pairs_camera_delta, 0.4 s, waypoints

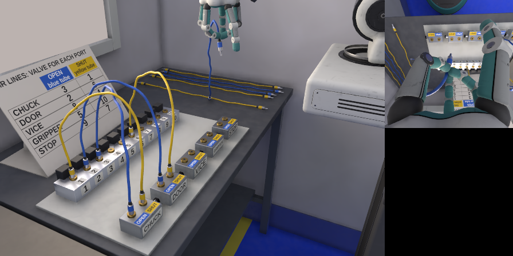R 73 -247 950, 1 88 48, -99 7 -9, 0, tips 0 -9 133, 89 -29 145, 5 4 130, -5 8 132, -89 -29 145. Base. Camera 1442, -1 -88 -47

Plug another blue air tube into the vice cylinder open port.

position x=-32 y=+149 z=+1 rotation rx=+7.3 ry=+0.4 rz=-2.1 grip=-1 thumb thumb_x=+0 thumb_y=+16 thumb_z=-16 index index_x=+0 index_y=+0 index_z=+0 middle middle_x=-8 middle_y=-7 middle_z=-9 ring ring_x=+9 ring_y=-14 ring_z=-12 little little_x=+0 little_y=+0 little_z=+0 | base forward=+0 left=+0 turn_left=+0.0
